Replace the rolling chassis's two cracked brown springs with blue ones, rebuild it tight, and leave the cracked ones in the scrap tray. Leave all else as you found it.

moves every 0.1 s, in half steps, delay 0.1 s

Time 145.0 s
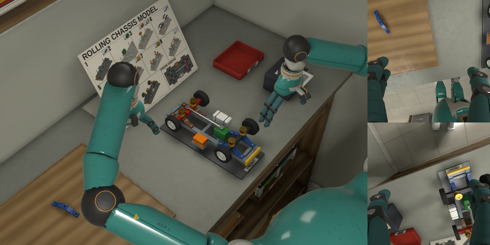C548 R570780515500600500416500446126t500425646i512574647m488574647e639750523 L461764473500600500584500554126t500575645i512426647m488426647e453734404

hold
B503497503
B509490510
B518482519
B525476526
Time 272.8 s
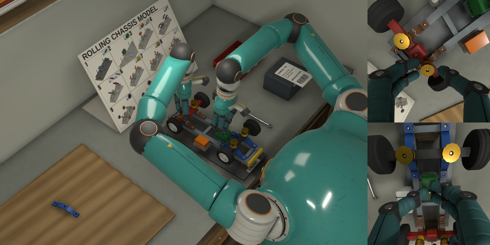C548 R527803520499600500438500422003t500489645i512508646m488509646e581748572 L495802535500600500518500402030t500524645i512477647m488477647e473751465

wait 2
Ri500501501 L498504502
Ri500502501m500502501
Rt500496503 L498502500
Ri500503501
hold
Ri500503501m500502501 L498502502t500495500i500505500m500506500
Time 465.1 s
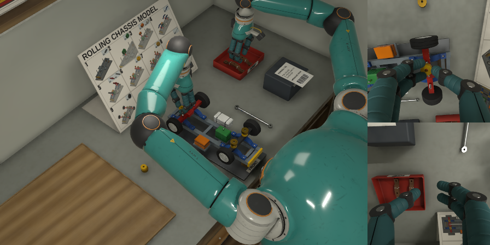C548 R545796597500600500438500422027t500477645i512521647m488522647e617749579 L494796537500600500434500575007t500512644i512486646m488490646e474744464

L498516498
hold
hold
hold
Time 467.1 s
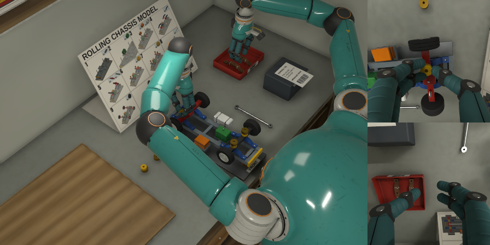C548 R545796597500600500438500422027t500477645i512521647m488522647e617749579 L493801536500600492434506575007t500512645i512487646m488490645e477747468

hold
L500500500
L500494500
L502494500508500499500
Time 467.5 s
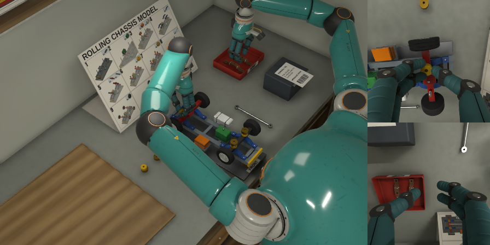C548 R545796597500600500438500422027t500477645i512521647m488522647e617749579 L493800536500600492434506575007t500512645i512487646m488490646e477747468

L504496500516500499500t500492497i500512496m500501500
L502500500514500499500
L500504502i500512495m500502499
L500506502
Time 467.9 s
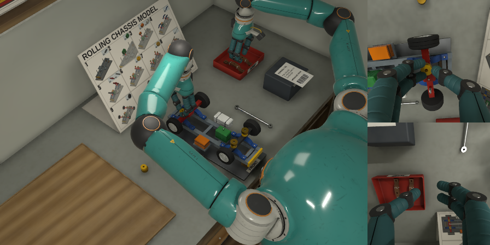C548 R545795597500600500438500422027t500477645i512521647m488522647e617749579 L493800537500600500434500575007t500513645i512487646m488490647e474746465

L502506502
L502506500
Lt500490496i500512495m500503499
L500508500t500488495i500513495m500504499
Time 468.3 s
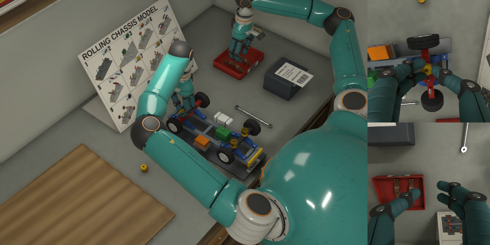C548 R545795597500600500438500422027t500477645i512521647m488522647e617749579 L494801537500600500434500575007t500513645i512487646m488490646e474747465

L500506500t500491496i500511495m500502499
hold
hold
hold
L500506500
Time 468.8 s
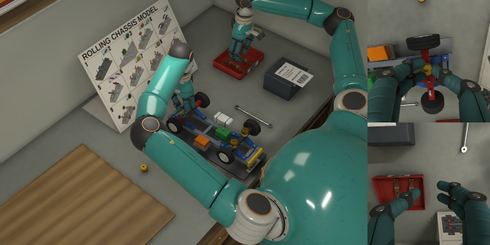C548 R545796597500600500438500422027t500477645i512521647m488522647e617749579 L494802537500600500434500575007t500513645i512487646m488489646e473747465

L500510500
L500512500
L500508500
L500508500
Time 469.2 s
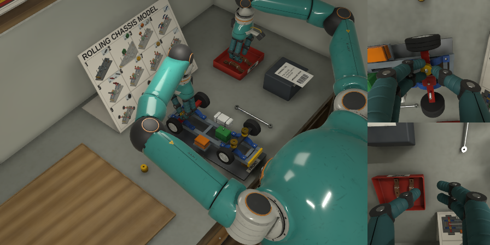C548 R545796597500600500438500422027t500477645i512521647m488522647e617749579 L494804537500600500434500575007t500513645i512487646m488489646e473748465

L500506500
L500504500
Lt500490496i500512495m500503499
Lt500488495i500513495m500504499
Lt500487494i500514494m500505498
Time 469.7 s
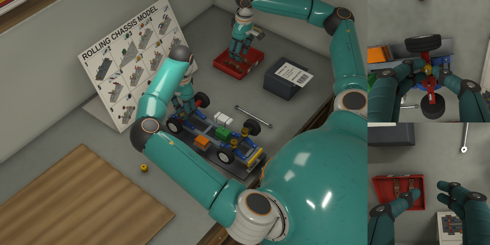C548 R545796597500600500438500422027t500477645i512521647m488522647e617749579 L494805537500600500434500575007t500513645i512487646m488490646e473749465

Lt500490496i500511496m500504499
Lt500497499i500504499m500501500
Lt500501500i500499500m500499500
Lt500502500i500498500m500497500
Lt500503500i500496500m500496500
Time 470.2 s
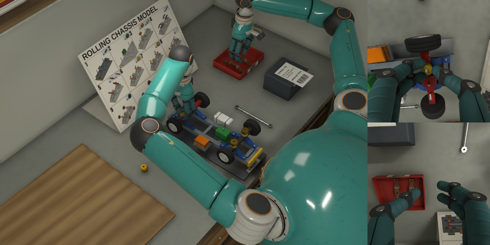C548 R545796597500600500438500422027t500477645i512521647m488522647e617749579 L494804537500600500434500575009t500514645i512487646m488490646e473749465

L500504500t500504499i500495500m500495500
Lt500509500i500490501m500488501
Lt500507501i500488502m500491501
Lt500505501i500489502
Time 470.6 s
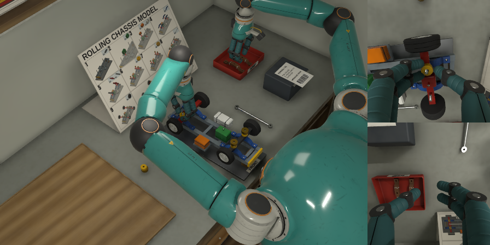C548 R545796597500600500438500422027t500477645i512521647m488522647e617749579 L494805537500600500434500575018t500519645i512483645m488484646e473749465

Li500498500
Li500502500
L500496500m500499500
L498490500
